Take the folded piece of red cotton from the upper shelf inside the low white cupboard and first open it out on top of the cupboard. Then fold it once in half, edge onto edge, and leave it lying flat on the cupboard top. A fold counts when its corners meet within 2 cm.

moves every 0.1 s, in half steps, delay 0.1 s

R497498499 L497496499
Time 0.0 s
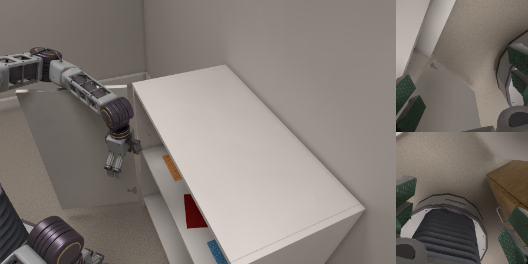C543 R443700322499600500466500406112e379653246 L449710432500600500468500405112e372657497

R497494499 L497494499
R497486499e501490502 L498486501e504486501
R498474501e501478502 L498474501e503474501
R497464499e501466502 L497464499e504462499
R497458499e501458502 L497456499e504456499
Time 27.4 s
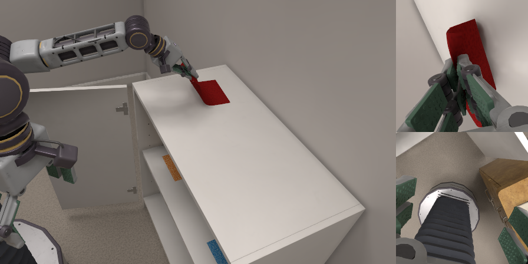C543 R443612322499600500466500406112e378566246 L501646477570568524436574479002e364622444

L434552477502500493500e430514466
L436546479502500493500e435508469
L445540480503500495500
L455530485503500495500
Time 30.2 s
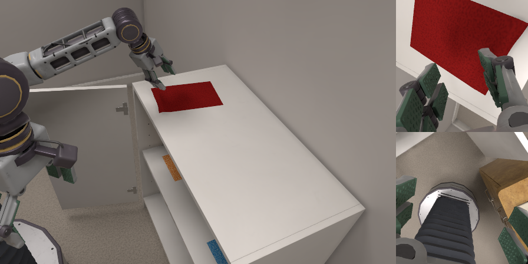C543 R443612322499600500466500406112e378566246 L480648477539588527455544422054e365626426

L509486514485468505500
L509486514485468505505
L509486514485468505500
L509486514485468505504
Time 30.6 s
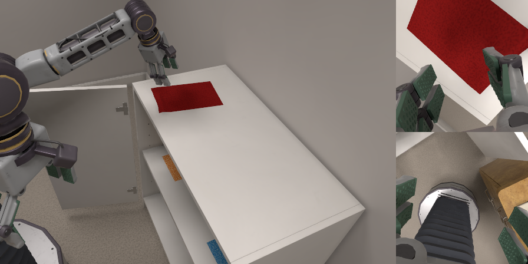C543 R443612322499600500466500406112e378566246 L483646480529593523474531409065e377623425

L509486514484468507500
L508486512484468507505
L509486514485470505500
L508486512485470505504
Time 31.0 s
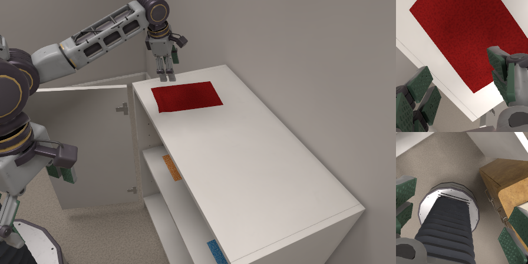C543 R443612322499600500466500406112e378566246 L485644483519597517496518402074e388619425

L509486514485468505500
L509486514485468505504
L508486510485472505500
L508486510487474506500
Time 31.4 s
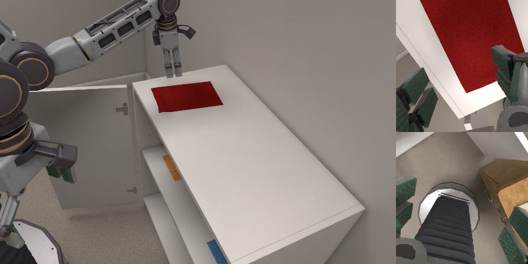C543 R443612322499600500466500406112e378566246 L487642486512599509518506402083e398614426

L504490507491480505500
L502490506494486502500
L499492503496492501500
L498494501498496501503
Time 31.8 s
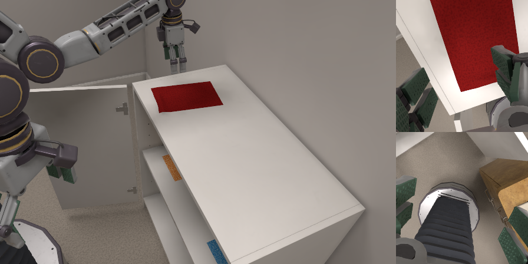C543 R443612322499600500466500406112e378566246 L489641488508600503531501405083e404609428

hold
hold
hold
hold
L509520501499502503480
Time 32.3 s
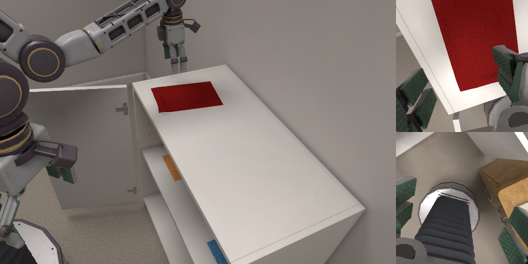C543 R443612322499600500466500406112e378566246 L489641488508600503532500405086e405609428

L522544503497504505460
L528560503496504508460
L529564505497502509468
L520556504497502505500
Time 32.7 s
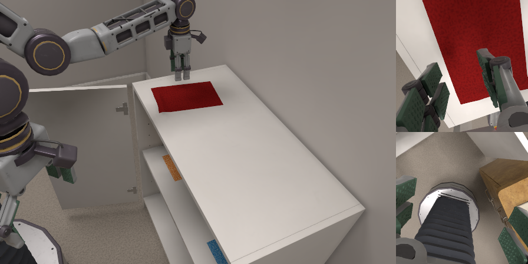C543 R443612322499600500466500406112e378566246 L494651489503600500530499405040e408606431

L507544502499502503500
L497532499
L495522497
L496510499
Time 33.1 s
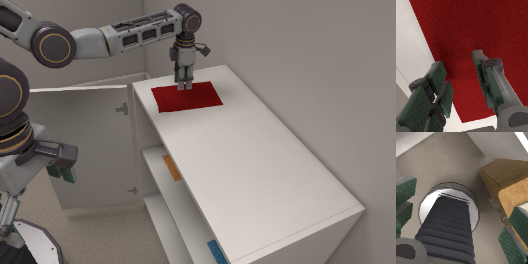C543 R443612322499600500467500406112e378566246 L496661490500600499529499404038e411603435

L497502499
hold
L497496499
hold
L497494499
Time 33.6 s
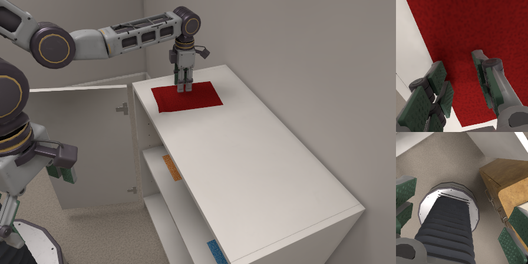C543 R443612322499600500466500406112e378566246 L496663490500600499529499404038e410603435

hold
L497494499
L497494499
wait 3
L497500499
L497504499
L497506499
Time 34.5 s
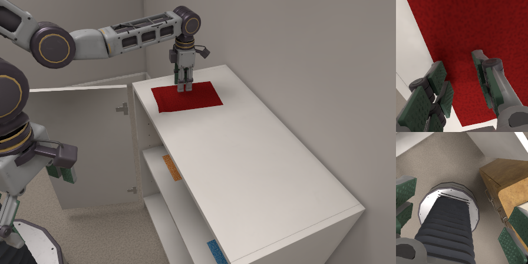C543 R443612322499600500466500406112e378566246 L496663490500600499529499404038e410603435

L497506499
L497508499
L496508499e508494498
L495506497
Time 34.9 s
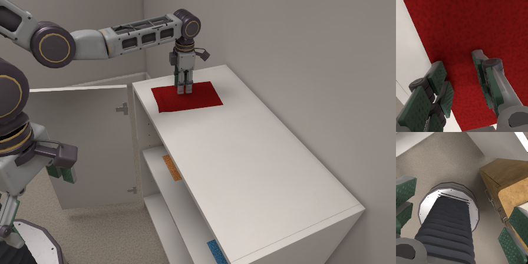C543 R443612322499600500466500406112e378566246 L497665490500600499529499404038e410603436

L497496499
L497496499
L497496499
hold
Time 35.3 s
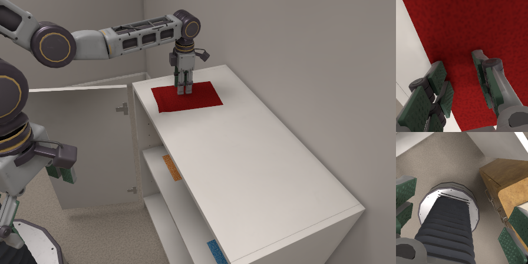C543 R443612322499600500466500406112e378566246 L497666490501600499529499404038e411602435

hold
hold
L497498497
L497502497499500498492
L496502499
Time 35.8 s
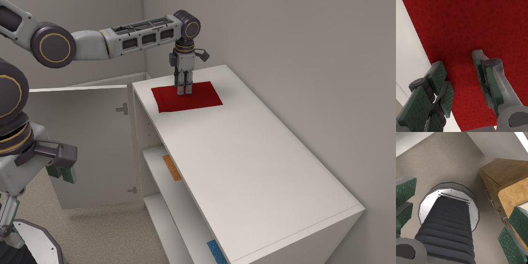C543 R443612322499600500466500406112e378566246 L497666490501600499529499404038e411603435

L496502499500500500490
L496502501501500502493
L496502501500500500490
hold
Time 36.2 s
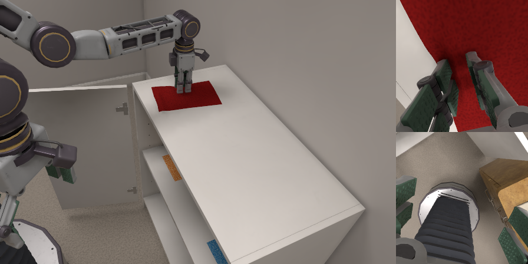C543 R443612322499600500466500406112e378566246 L496666490501600499529499404021e411602435

L496502499500500500492
L496500499
L496500499
L496500501500500500495
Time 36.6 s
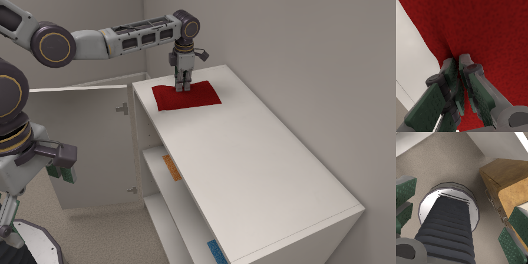C543 R443612322499600500466500406112e378566246 L496666490501600499529499404007e411603435

L494500502
hold
hold
hold
L499480492505500503500
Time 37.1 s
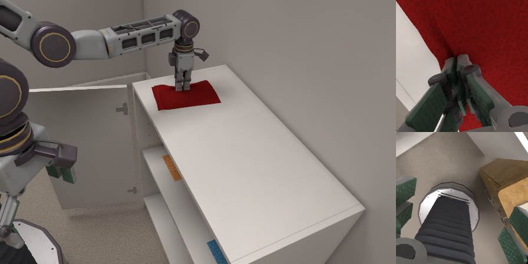C543 R443612322499600500466500406112e378566246 L496666491501600499529499404002e411603435

L503458482512498504500
L507442470515498506500
L510438461516500505500
L512438454519500506500
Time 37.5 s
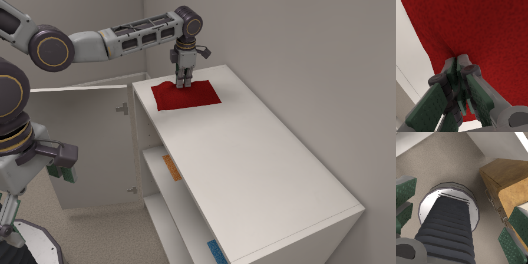C543 R443612323499600500467499406112e378566246 L497659487498600506530506405002e410604432

L514444447517500507500
L517452442516500505500
L516460440516500505500
L517470436519500506500
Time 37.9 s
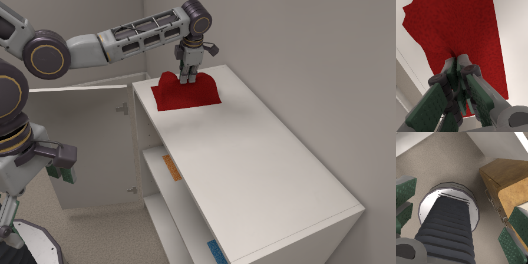C543 R443612322499600500466500406112e378566246 L500648477494598519530520407002e411604424

L519478431519500506500
L519490429519500506500
L519502429518500505500
L517514431518500505500
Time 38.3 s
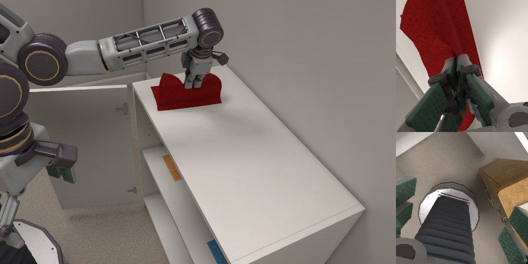C543 R443612322499600500466500406112e378566246 L505644462489594533528534411002e413603417

L516522434518502505500
L516532440518502505500
L514540445518500505500
L510544455516500505500
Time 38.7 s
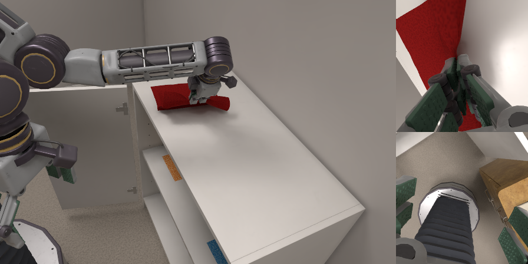C543 R443612322499600500466500406112e378566246 L510649448485588546526548416002e416600411

L507542464514500504500
L503534476511502503500
L501526483509502501500
L497512490
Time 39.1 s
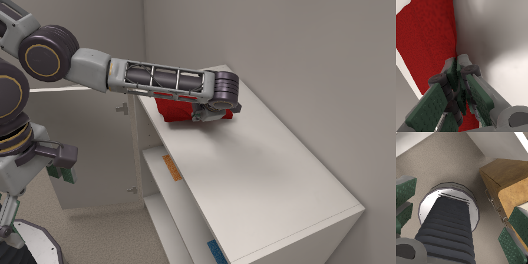C543 R443612322499600500466500406112e378566246 L512659440482581556524559423002e422593409

hold
hold
hold
hold
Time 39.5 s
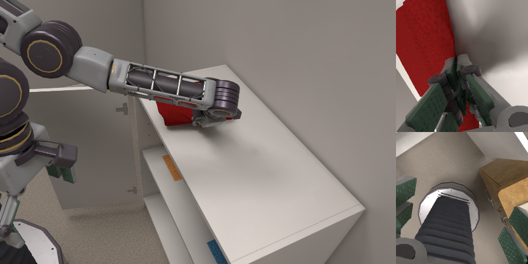C543 R443612322499600500467500406112e378566246 L512661439482580557524560423002e424591409

hold
hold
L491494499
hold
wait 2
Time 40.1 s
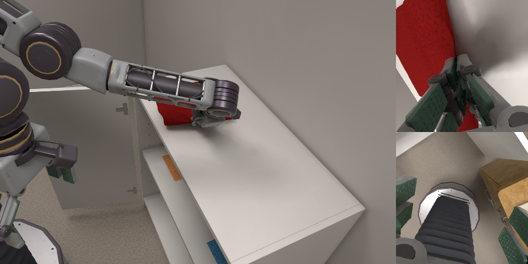C543 R443612322499600500466500406112e378566246 L512661439482580557524560423002e423592409

L496492501500500500518
L496492499500500500538
L496492499
L495490497
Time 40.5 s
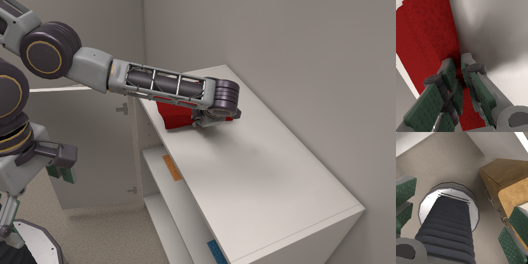C543 R443612322499600500466500406112e378566246 L512661439482580557524560423019e423591409

L497478490492500496500
L499466484481498494505
L496458482476500491500
L491456484473500490512
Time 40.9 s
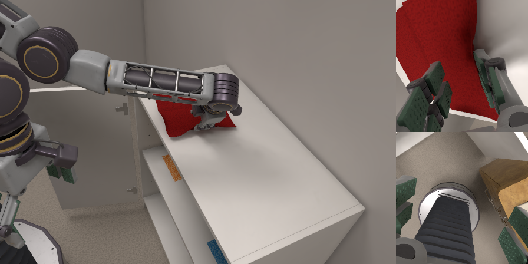C543 R443612322499600500467500406112e378566246 L513657437484584551526554420045e421594408

L481464487473500490500
L477468493473500488500
L470470497472500486513
L468468498472500486500
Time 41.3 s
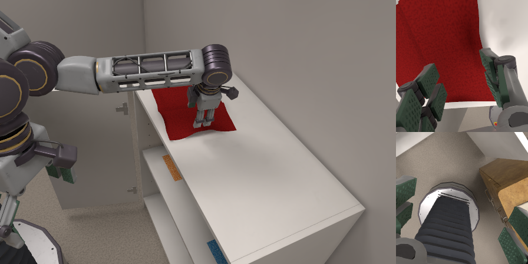C543 R443612322499600500466500406112e378566246 L510650435492594533529534410058e413602405

L468468498472502486514
L470470497473502488500
L474474498478500490507
L480480498482500491500
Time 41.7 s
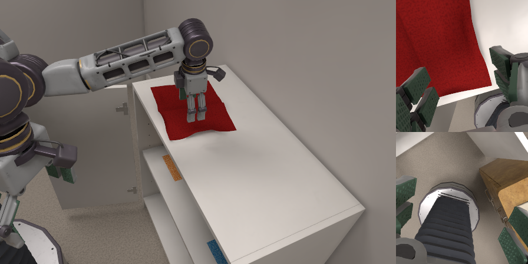C543 R443612322499600500466500406112e378566246 L503644435503599512530511405080e405609402

L485484499487500494500
hold
hold
hold
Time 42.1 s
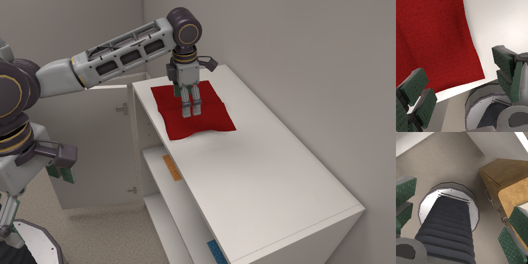C543 R443612322499600500466500406112e378566246 L501641434508600503530500405085e403610401

hold
hold
hold
L500496500
hold
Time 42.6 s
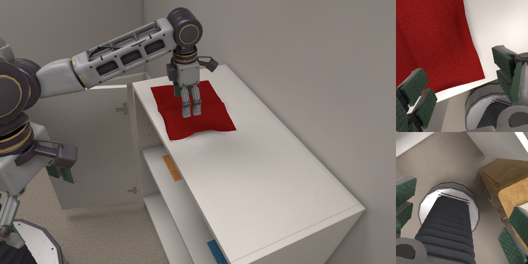C543 R443612322499600500467500406112e378566246 L501641434508600503530500405085e403610401

hold
L497498499
hold
L497500499500500500482
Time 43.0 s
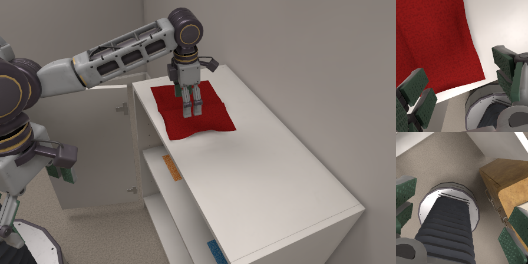C543 R443612322499600500466500406112e378566246 L501641434508600503530500405085e403610401

L512516504499500503500
L527538512498498507460
L537550515496496508465
L541556516496496508500
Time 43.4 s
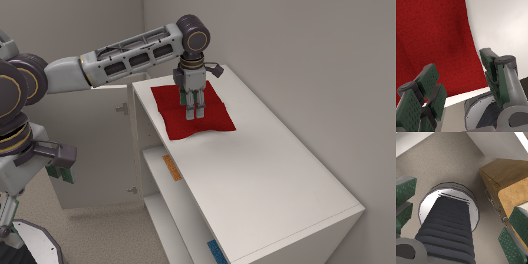C543 R443612322499600500466500406112e378566246 L505647436504600502531501405047e406608404

L534554514497498505500
L520546508499500503497
L505538503
L500528500
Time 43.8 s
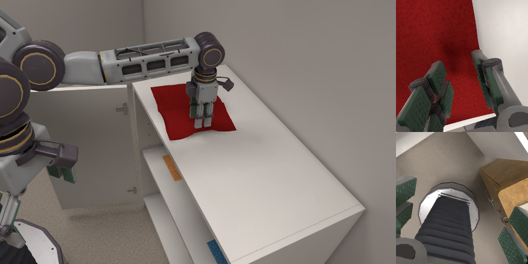C543 R443612322499600500467500406112e378566246 L512659439499600500532500405038e414602410

L496518499
hold
L497498499500500500500
hold
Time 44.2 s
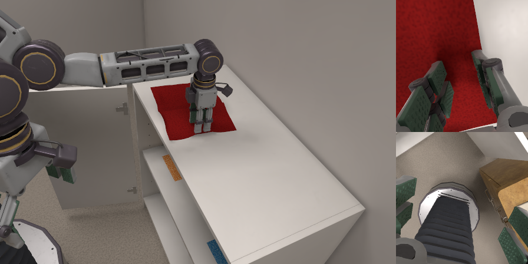C543 R443612322499600500466500406112e378566246 L512663439500600500532500405038e414602411

hold
hold
L497498499
L497502499
L497506499
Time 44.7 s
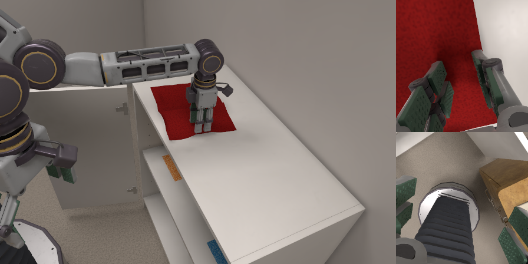C543 R443612322499600500466500406112e378566246 L512663439500600500532500405038e414602411

L497508499
L496508499
L496506499
L496496499
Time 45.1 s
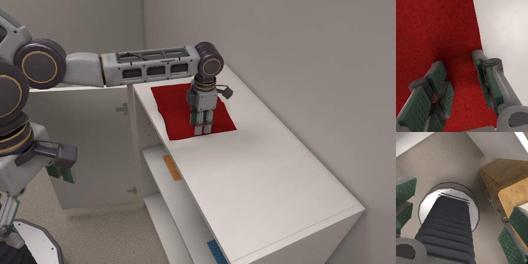C543 R443612322499600500466500406112e378566246 L512665439500600500532500405038e414602412

hold
hold
hold
hold
